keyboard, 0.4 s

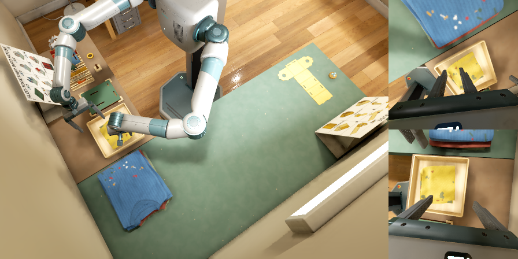R -550 1336 541, 26 95 -16, -84 13 -53, 128. L -351 1311 468, -10 99 12, -97 -7 -23, 39. Base. Camera 1452, 1 94 35, 100 -1 0

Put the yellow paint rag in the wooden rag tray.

R> d5 r5 w4 e1 L> d5 r3 z13
